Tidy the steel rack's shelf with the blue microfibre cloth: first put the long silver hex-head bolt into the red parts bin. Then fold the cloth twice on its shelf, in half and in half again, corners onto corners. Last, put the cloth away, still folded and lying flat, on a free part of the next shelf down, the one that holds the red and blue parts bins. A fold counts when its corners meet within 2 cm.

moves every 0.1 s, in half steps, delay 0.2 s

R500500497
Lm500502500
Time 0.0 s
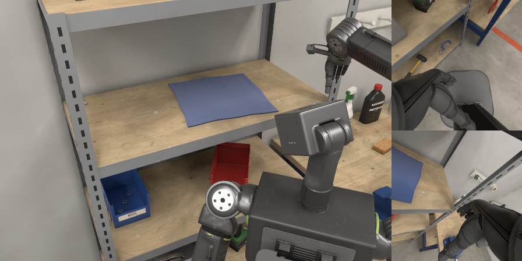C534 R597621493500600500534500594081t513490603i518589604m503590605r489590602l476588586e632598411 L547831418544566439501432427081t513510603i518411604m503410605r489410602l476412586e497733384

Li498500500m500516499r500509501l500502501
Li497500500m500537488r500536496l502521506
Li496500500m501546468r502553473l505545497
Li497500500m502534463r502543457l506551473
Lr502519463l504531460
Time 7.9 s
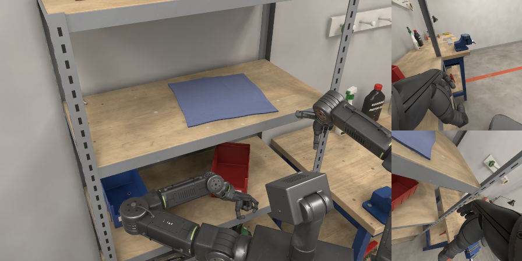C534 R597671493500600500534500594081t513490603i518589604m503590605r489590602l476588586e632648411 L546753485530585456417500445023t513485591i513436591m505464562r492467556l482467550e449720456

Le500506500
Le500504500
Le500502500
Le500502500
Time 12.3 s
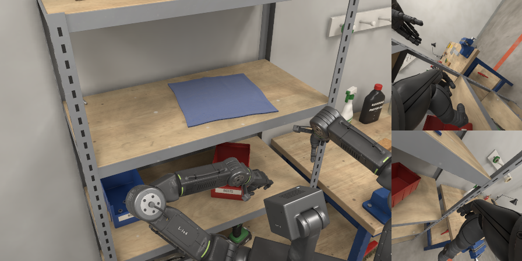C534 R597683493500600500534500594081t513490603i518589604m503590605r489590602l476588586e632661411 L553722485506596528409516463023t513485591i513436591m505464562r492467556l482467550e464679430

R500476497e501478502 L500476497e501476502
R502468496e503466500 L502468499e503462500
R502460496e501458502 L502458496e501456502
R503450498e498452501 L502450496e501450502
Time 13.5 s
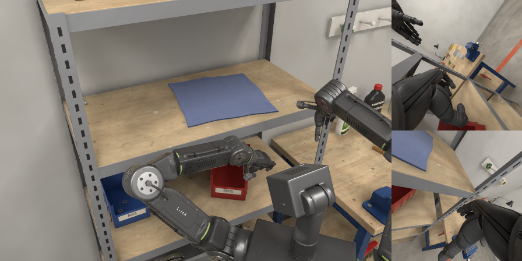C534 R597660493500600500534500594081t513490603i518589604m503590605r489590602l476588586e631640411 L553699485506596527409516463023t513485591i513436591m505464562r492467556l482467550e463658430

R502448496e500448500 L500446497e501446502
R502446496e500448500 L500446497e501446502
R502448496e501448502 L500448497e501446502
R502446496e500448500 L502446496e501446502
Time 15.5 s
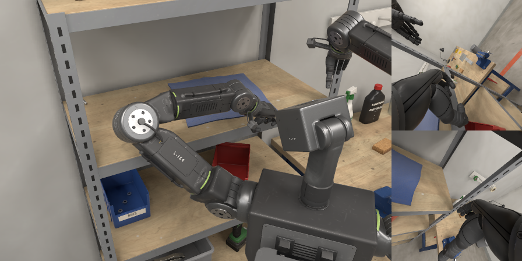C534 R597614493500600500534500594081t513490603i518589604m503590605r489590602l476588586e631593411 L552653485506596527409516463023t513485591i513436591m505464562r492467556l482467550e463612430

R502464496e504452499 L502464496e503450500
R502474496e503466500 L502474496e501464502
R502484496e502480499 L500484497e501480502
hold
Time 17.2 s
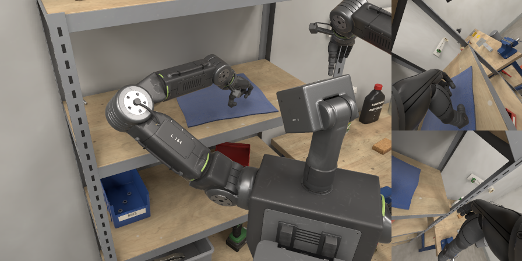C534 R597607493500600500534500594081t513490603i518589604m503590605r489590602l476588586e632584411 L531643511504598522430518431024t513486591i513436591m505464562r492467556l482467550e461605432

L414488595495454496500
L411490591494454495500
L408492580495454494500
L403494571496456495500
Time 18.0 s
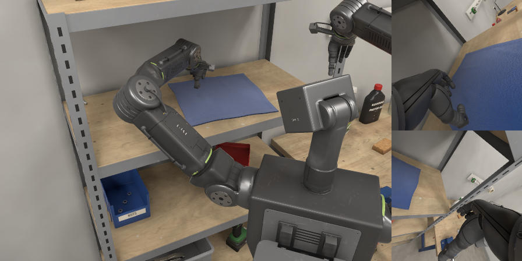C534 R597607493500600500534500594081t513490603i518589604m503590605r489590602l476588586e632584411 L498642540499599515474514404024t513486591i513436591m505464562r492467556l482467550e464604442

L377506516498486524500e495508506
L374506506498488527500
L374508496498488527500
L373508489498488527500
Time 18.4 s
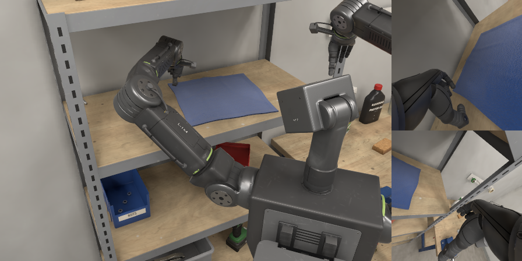C534 R597607493500600500534500594081t513490603i518589604m503590605r489590602l476588586e632584411 L476643544486598512482510402024t513486591i513436591m505464562r492467556l482467550e463606443

L375510485498488527500
L375510482498490527500e486512491
L375510482497490525500e488512494
L374510483497490525500e489514498
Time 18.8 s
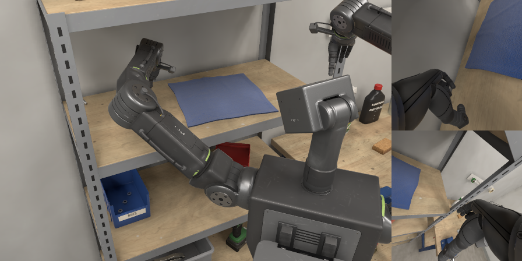C534 R597607493500600500534500594081t513490603i518589604m503590605r489590602l476588586e632584411 L454645542471595509488506401024t513486591i513436591m505464562r492467556l482467550e460609441

L374510483498490527500e488516501
L374512483498490527500e486520505
L373512481498488527500e487522510
L373510481497488525500e488524514
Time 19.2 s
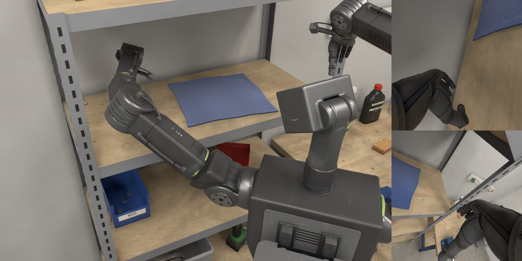C534 R597607493500600500534500594081t513490603i518589604m503590605r489590602l476588586e632584411 L431647540457590506493503400024t513486591i513436591m505464562r492467556l482467550e458612441

L374510483497490525500e490526520
L378510482498490524500
L398510485499492521500
L422506487499492518500
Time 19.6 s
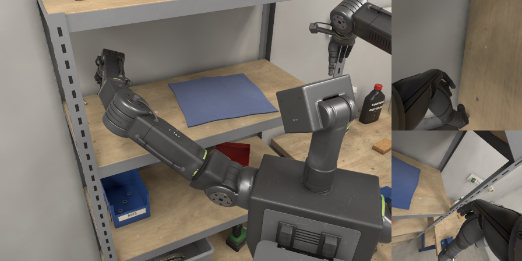C534 R597607493500600500534500594081t513490603i518589604m503590605r489590602l476588586e632584411 L409650537445584501499500400024t513486591i513436591m505464562r492467556l482467550e455617444

L453502491
hold
hold
hold
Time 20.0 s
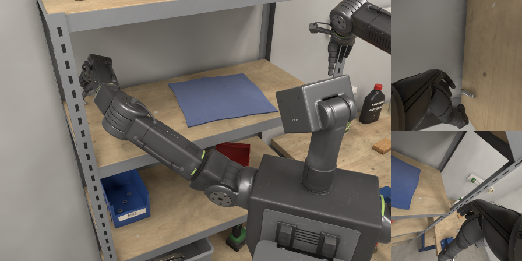C534 R597607493500600500534500594081t513490603i518589604m503590605r489590602l476588586e632584411 L398651536439579498502499400024t513486591i513436591m505464562r492467556l482467550e454620446

hold
hold
L497506500500504500500
L492518503500510497500
L487530510499516496500
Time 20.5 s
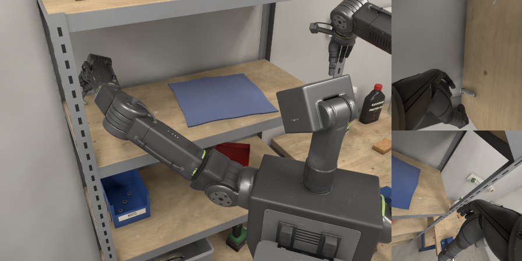C534 R597607493500600500534500594081t513490603i518589604m503590605r489590602l476588586e632584411 L398650536439579498502499400024t513486591i513436591m505464562r492467556l482467550e454620446

L482540513500520493500
L482538513498518494500
L486532508499516496500
L492518503
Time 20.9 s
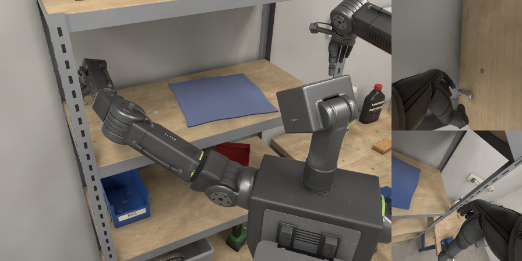C534 R597607493500600500534500594081t513490603i518589604m503590605r489590602l476588586e632584411 L395656539441581503493499400024t513486591i513436591m505464562r492467556l482467550e452628449

hold
hold
hold
hold
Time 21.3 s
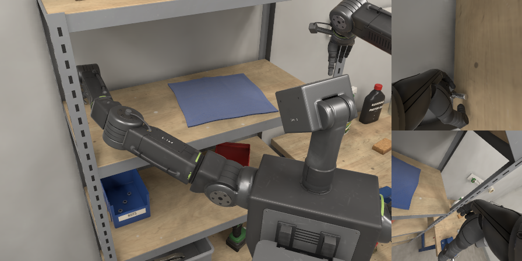C534 R597607493500600500534500594081t513490603i518589604m503590605r489590602l476588586e632584411 L393660540443582506487498401024t513486591i513436591m505464562r492467556l482467550e451631451

L502500496
hold
hold
hold
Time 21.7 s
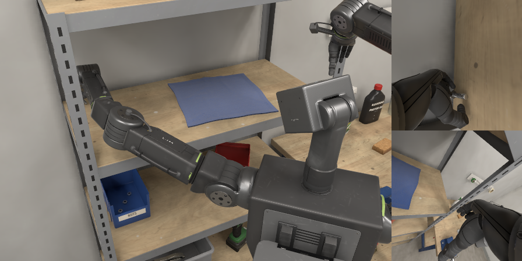C534 R597607493500600500534500594081t513490603i518589604m503590605r489590602l476588586e632584411 L394660540443582506487499401024t513486591i513436591m505464562r492467556l482467550e451631451

L504498495
L504500495
hold
hold
hold
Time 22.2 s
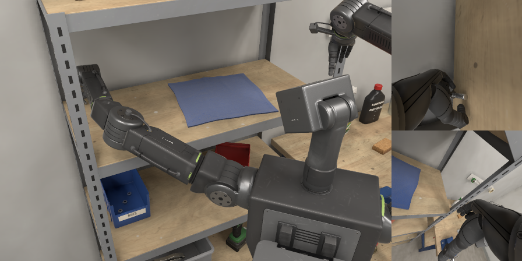C534 R597607493500600500534500594081t513490603i518589604m503590605r489590602l476588586e632584411 L394660540443582506487499401024t513486591i513436591m505464562r492467556l482467550e451631451

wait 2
L502500493
L502502493
L504504495i500499500
L502506496
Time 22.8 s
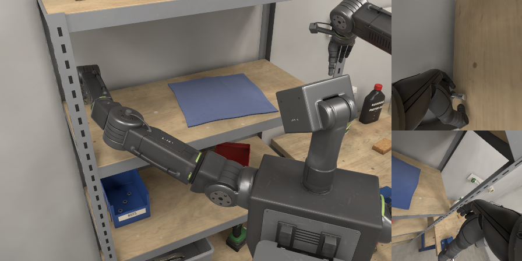C534 R597607493500600500534500594081t513490603i518589604m503590605r489590602l476588586e632584411 L394660540443582506487499401024t513486591i513435591m505464562r492467556l482467550e451631450

L502498496
hold
hold
hold
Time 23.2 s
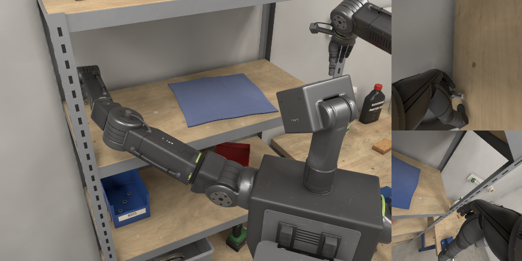C534 R597607493500600500534500594081t513490603i518589604m503590605r489590602l476588586e632584411 L394660540443582507487499401024t513486591i513434591m505464562r492467556l482467550e451632450

hold
hold
Lt501496500i501504501
Lt501495500i501505500
hold
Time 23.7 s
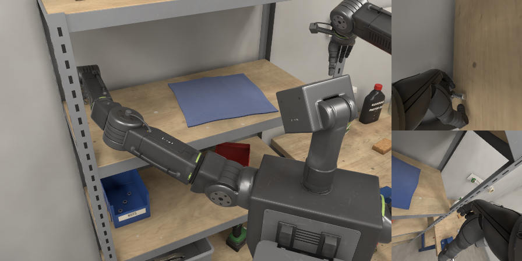C534 R597607493500600500534500594081t513490603i518589604m503590605r489590602l476588586e632584411 L394660540443582506487499401023t513485591i513435592m505464562r492467556l482467550e451632450

Li500505500
Li500505500
Lt500498500i500505500
Lt500497500i500505500
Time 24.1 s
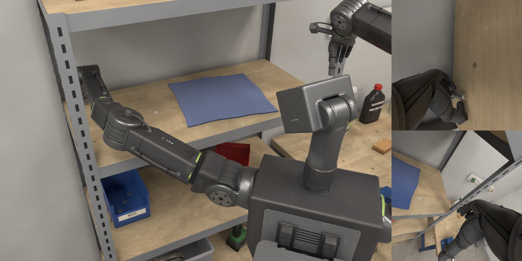C534 R597607493500600500534500594081t513490603i518589604m503590605r489590602l476588586e632584411 L394660540443582506487499401016t514481591i514441591m505464562r492467556l482467550e451632450

Lt500497500i500505500
Lt501497500i501505500
Lt501497500i501505500
Lt500497500i500505500
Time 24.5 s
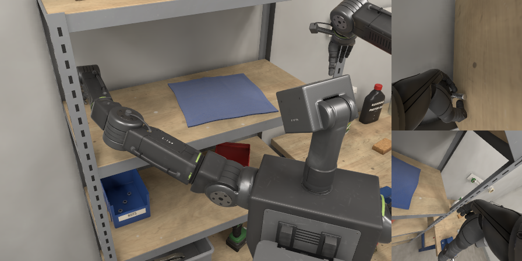C534 R597607493500600500534500594081t513490603i518589604m503590605r489590602l476588586e632584411 L394660540443582506487499401010t514478591i515447591m505464562r492467556l482467550e451632450

Lt500497500i500505500
L502500496t500497500i500505500
Lt500496500i500505500
Li500501500
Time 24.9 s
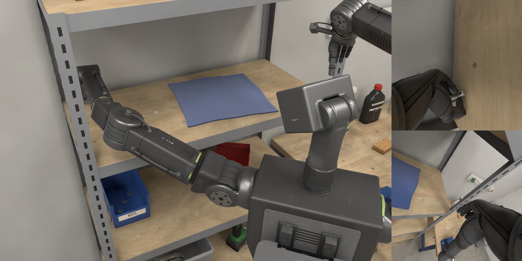C534 R597607493500600500534500594081t513490603i518589604m503590605r489590602l476588586e632584411 L394660540443582506487499401004t514474591i515452592m505464562r492467556l482467550e451632450

Lt500499499i500502499
Lt501497497i501505497m500500498r500500498l500500499
Lt501495496i502508495m500500497l501500498
Li502507496r500500497
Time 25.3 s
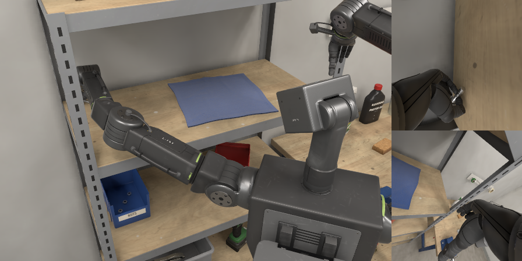C534 R597607493500600500534500594081t513490603i518589604m503590605r489590602l476588586e632584411 L394660540443582506487499401002t515473590i515453591m505464562r492467555l482467550e451632451

Lt500494498i501507497m500500497l501500498
Lr500500498l500500498
Lm500500497r500500498l500500498
Lr500500498l500500498
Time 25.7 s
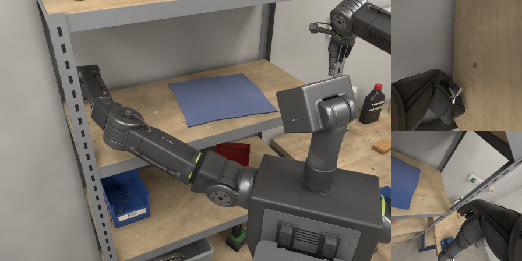C534 R597607493500600500534500594081t513490603i518589604m503590605r489590602l476588586e632584411 L394660540443582506487499401000t515472589i516454591m505464558r492467552l482467547e451632450

Lt500497499i501504498m500500497r500500498
Lt500498500r500500498l500499498
L505498496t500497499m500499498r500499498
L513496498t501495499i501505498
L524492499498498501500t501494498i501505497m500499499r500499499l500499499
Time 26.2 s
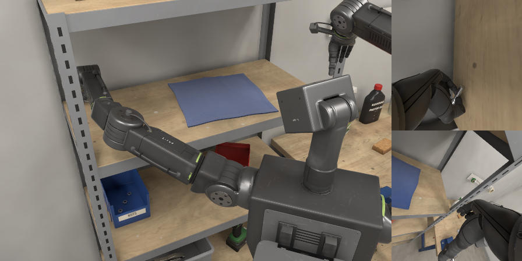C534 R597607493500600500534500594081t513490603i518589604m503590605r489590602l476588586e632584411 L394660540443582506487499401001t515473590i516454591m505463555r492467550l482466544e451631450

L534488499497496502500r500499499
L541484501495496504500t500497499i500503498
L546484500495496504500r500499499
L550482500i500505498
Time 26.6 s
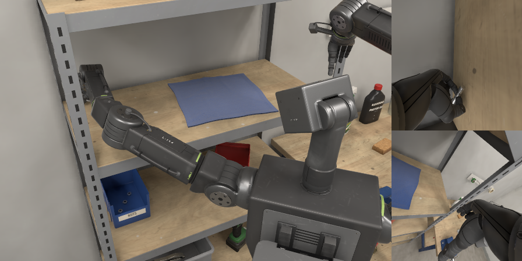C534 R597607493500600500534500594081t513490603i518589604m503590605r489590602l476588586e632584411 L397659540442581504489497401001t515472590i516454591m505462553r492465548l482465543e452628449

L556482500497498500500t500496498i501506497
L570482502498502494500t500495498r499499499
L588480503498504487500t500494498i501507496e515468493
L602478505498508484500t500493497e515468493
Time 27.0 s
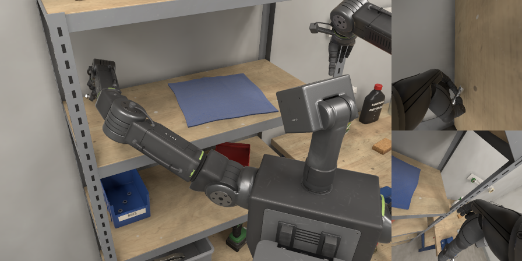C534 R597607493500600500534500594081t513490603i518589604m503590605r489590602l476588586e632584411 L406656541441581501490495401001t515472590i516454592m505462553r492465548l482465543e454622448

L609478505498510481500m500500499e515472493
L612478505500510480500t501492497i502508495
L612476505500510480500
L612478505500510480500
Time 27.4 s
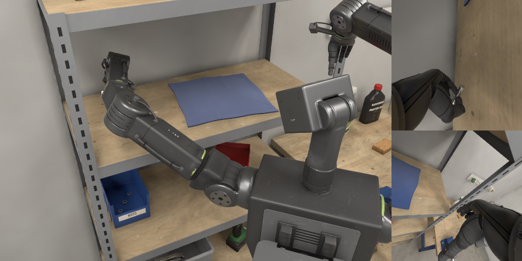C534 R597607493500600500534500594081t513490603i518589604m503590605r489590602l476588586e632585411 L423654543448586503486495401001t515472590i516454592m505462553r491464547l482465543e457617446

L612478505500510480500
L612478505499510478500
L612478505499510478500e516482511
L610478506500510480500e518480514
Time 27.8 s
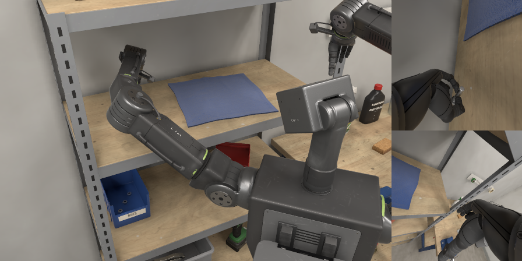C534 R597607493500600500534500594081t513490603i518589604m503590605r489590602l476588586e632585411 L443650545459591505480497402000t514471590i519455592m505462552r491464547l482465543e459614446

L613478507500510480500e518482514
L613478507500510480500e519486518
L610478506500512480500e519488518
L596480504501510482500t503493498i499509495e518490517
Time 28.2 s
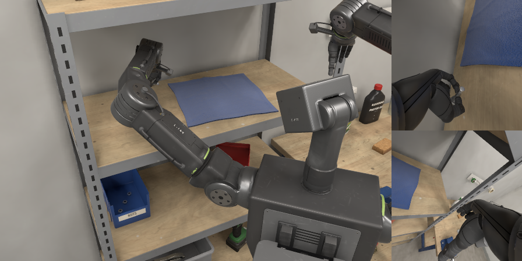C534 R597607493500600500534500594081t513490603i518589604m503590605r489590602l476588586e632584411 L460648547468595507475498403000t514471590i519455592m505462552r491464547l482465543e461611447

L578484503501508484500e515492516
L550488500
Lt501492497i502508495
L510496497500502497500t500494497i501506496
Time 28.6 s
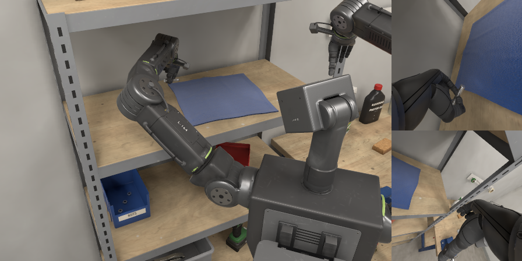C534 R597607493500600500534500594081t513490603i518589604m503590605r489590602l476588586e632584411 L479644548479597508469501405001t516472591i516455592m505462552r491464547l482465543e465608450

Lt500496498i501504497
Lm500500502r500500501
Ll500500501
L504496492m500500502r500501502
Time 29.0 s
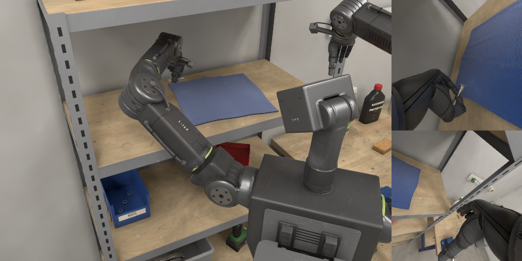C534 R597607493500600500534500594081t513490603i518589604m503590605r489590602l476588586e632584411 L480644549481598508468501405001t516472591i516455592m505462552r491464547l482465543e465608451

L516494478502502499500
L533492460503506498500
L554488436504512495500
L570484417505516494500t499496498e482496441
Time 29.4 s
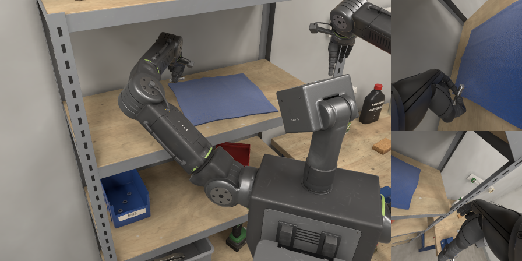C534 R597607493500600500534500594081t513490603i518589604m503590605r489590602l476588586e632584411 L482644547481598509467502405001t516472591i516455592m505462554r491465549l481465544e464608448

L578482405505518494500t499495498i501506497r500499499e483496435
L583482401505518494500t499494498i501506496m500500499e484496437
L583482401505520494500t500493498i501507496l501500499e485500441
L583484401504520492500t501493497i502508495r500500499e488502444
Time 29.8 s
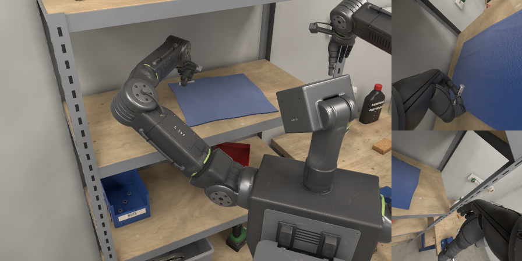C534 R597607493500600500534500594081t513490603i518589604m503590605r489590602l476588586e632584411 L494641534485598514459507409001t515472591i516455592m505462555r491465549l481465544e461607437

L582484403504520492500t501492497m500500499
L583484404504520492500
L584482403504520492500i499508495r500499499
L583482401502520493500e485516471
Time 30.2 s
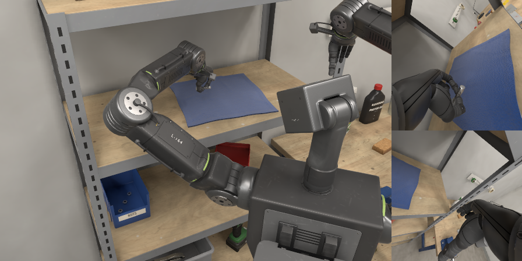C534 R597607493500600500534500594081t513490603i518589604m503590605r489590602l476588586e632584411 L508639518491598519449512415000t515472591i519455592m505462553r491464548l482465543e459607427

L583482401502518493500e486518478
L583484401505518494500t503492496i496508494
L584484403505520494500
L584484403504520492500
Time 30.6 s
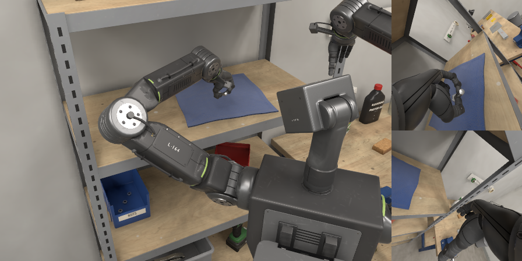C534 R597607493500600500534500594081t513490603i518589604m503590605r489590602l476588586e632584411 L522636502497597522441516421000t514472591i521456591m505462553r491464547l482465543e457609421

L583482404504520492500
L578484408504518492500t502492497i501508495e500500497
L565486423504516495500e500498503
L548490444502512496500
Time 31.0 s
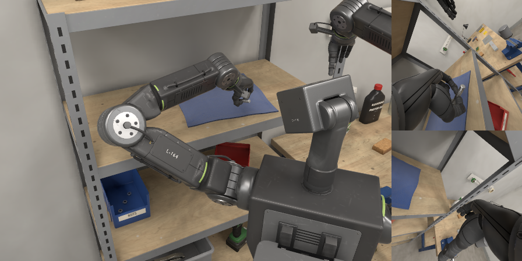C534 R597607493500600500534500594081t513490603i518589604m503590605r489590602l476588586e632584411 L537633486503596526433521429001t516472591i517455592m505462553r491464547l482465543e458609418

L527494467
hold
L504498492499502498500t500493497i501507496
L502498496t500495498i501505497
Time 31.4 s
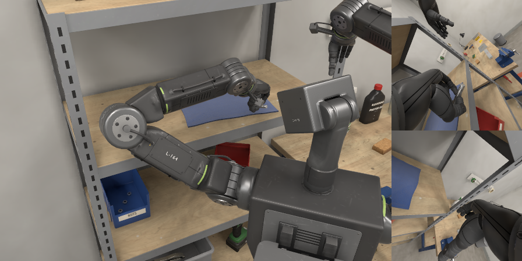C534 R597607493500600500534500594081t513490603i518589604m503590605r489590602l476588586e632584411 L545632477506596527429524433001t517472591i516455592m505462553r491464547l482465543e459608418

Lt499496499i501503498
Lm500500501r500501501l500500501
R502502496 L502502496m500500502
R502506496e500508500 L502506496t500496498r500501502e498510501
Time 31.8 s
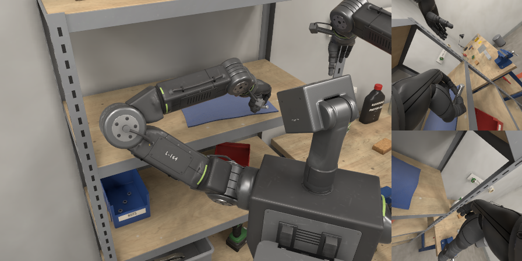C534 R597607493500600500534500594081t513490603i518589604m503590605r489590602l476588586e632584411 L545632477507596527429524434001t516472591i516455592m505462553r491464547l482465543e458608418

R502514496e500518500 L502514496e500518500
R502524496e500528500 L502524496e500528500
R502532496e500536500 L502532496e500536500
R502542496e500542500 L502540496e500544500
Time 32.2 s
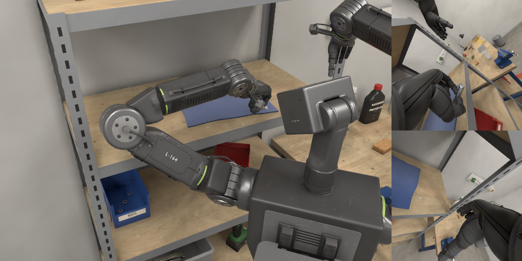C534 R597609493500600500534500594081t513490603i518589604m503590605r489590602l476588586e632587411 L545634477507596527429524434001t516472591i516454592m505462555r492465549l482465544e458611418

R502548496e502548499 L502548496e499550498
R501556494e502552499 L502556496e499554498
R501564494e504554499 L502564496e497556500
R502562496e504554499 L502562496e497556500
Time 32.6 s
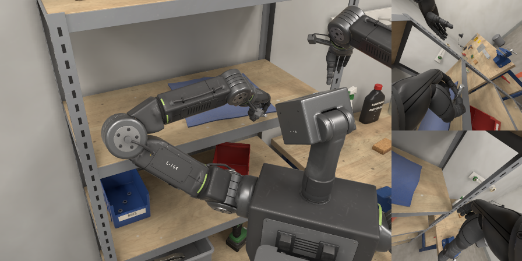C534 R597615493500600500534500594081t513490603i518589604m503590605r489590602l476588586e632592411 L545640477507596527429524434001t516472591i516454592m505462555r492465549l482465544e458616418

R502556496e502552499 L502556496e499554498
R502550496e500552500 L502550496e499552498
R502550496e500552500 L501550494e500552500
R502550496e500552500 L501550494e500552500
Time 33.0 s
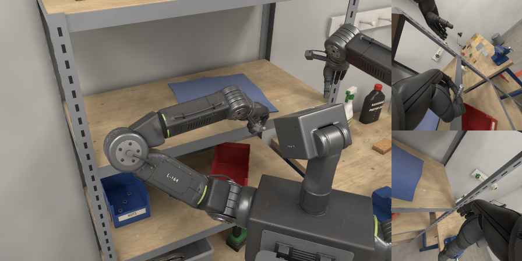C534 R597627493500600500534500594081t513490603i518589604m503590605r489590602l476588586e632604411 L545652477507596527429524434001t516472591i516454592m505462555r492465549l482465544e458628418

R502548496e500552500 L502548496e500552500
R501550494e500552500 L502550496e500552500
R501552494e502552499 L502552496e500554500
R502552496e500552500 L500552497e500554500
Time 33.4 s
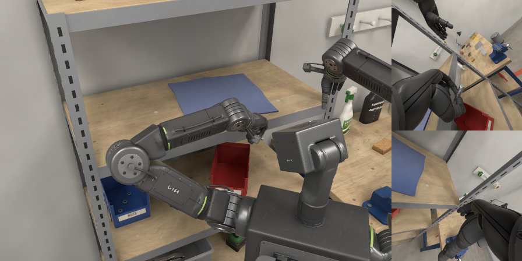C534 R597635493500600500534500594081t513490603i518589604m503590605r489590602l476588586e632611411 L545660477507596527429524434001t516472591i516454592m505462555r492465549l482465544e458635418

R502552496e500552500 L500552497e500554500
R502550496e500552500 L502550496e500552500
R502550496e500552500 L502548496e500552500
R502552496e500552500 L502550496e500552500
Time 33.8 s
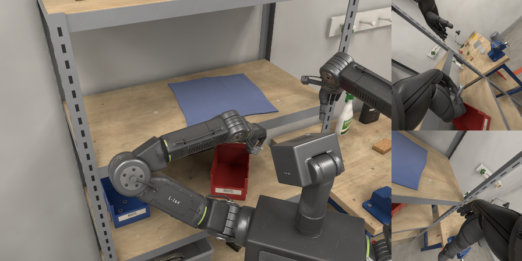C534 R597645493500600500534500594081t513490603i518589604m503590605r489590602l476588586e632622411 L545670477507596527429524434001t516472591i516454592m505462555r492465549l482465544e458646418

R502550496e500552500 L502550496e500552500
R502550496e500552500 L502550496e500552500
R502550496e500552500 L502552496e499552498
R502550496e500552500 L500550497e499552498
